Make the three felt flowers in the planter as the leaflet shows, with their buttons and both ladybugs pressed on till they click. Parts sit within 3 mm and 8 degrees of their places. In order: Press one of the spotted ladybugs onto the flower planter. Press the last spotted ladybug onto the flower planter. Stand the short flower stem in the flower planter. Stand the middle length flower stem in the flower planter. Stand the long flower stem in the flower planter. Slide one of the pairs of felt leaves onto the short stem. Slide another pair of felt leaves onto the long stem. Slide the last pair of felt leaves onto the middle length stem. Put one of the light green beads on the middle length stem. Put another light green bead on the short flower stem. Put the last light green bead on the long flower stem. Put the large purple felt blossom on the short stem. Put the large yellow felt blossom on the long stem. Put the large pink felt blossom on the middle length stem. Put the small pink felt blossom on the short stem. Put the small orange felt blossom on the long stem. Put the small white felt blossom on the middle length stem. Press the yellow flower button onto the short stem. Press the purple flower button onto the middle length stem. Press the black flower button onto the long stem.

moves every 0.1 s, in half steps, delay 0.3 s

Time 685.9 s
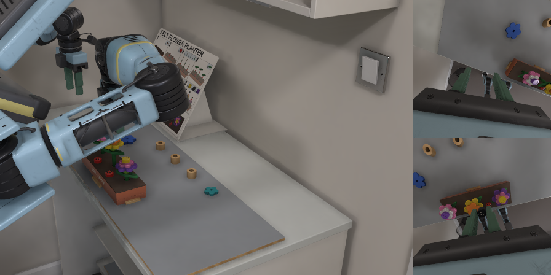C526 R441653576501600499550499414020e478599508 L399650637499600500565501424050e325611649

R495516503
R500512502
R500510500
hold
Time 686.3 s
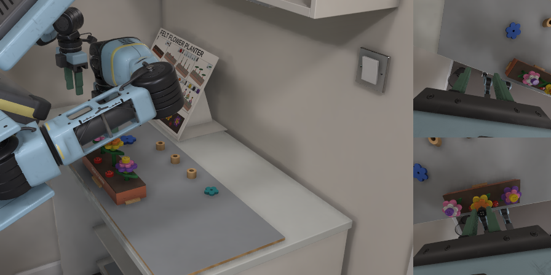C526 R437657580500600500554500416020e475600513 L399650637500600500565501424050e325612649

hold
R500500500
hold
hold
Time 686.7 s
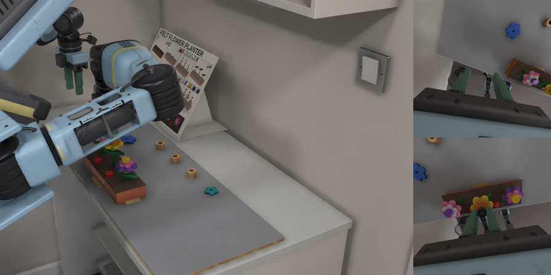C526 R437659580500600500554500416020e475601513 L399650637500600500565501424050e325612649

R500502500
R502504500
R502504500
R500504500
R500504500
R500504500
R500504500
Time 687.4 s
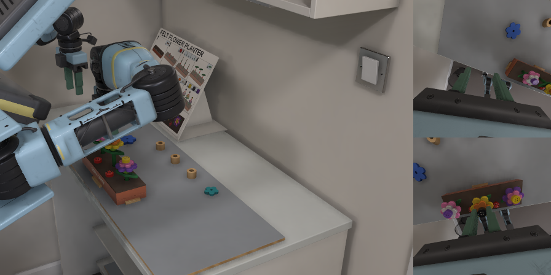C526 R437660580500600500554500416020e476601514 L399650637500600500565501424050e325612649

R500506500
R500506500
R500504500
hold
